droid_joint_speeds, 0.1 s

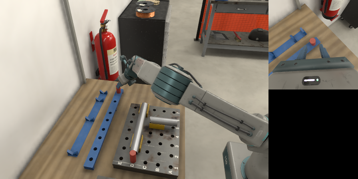R joints 2 65 -57 79 -93 -39 -52, 684 -398 951, 49 -31 -82, -54 -84 0, 43. Torso joints 566. Base. Camera 407 406 1597, 19 -75 -63, -97 -23 -2

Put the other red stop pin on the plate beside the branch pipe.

[0.14, 0.22, 0.07, -0.31, 0.01, 0.02, 0.10, 0.61, 0.000, 0.000, 0.000, 0.00]
